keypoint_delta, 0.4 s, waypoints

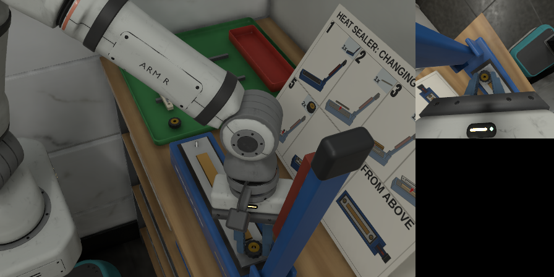R 63 625 402, 6 99 -13, -98 8 18, 27. Base. Camera 717, -1 70 71, 100 1 0

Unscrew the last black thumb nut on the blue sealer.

R499501500515499497485501503 B500500500
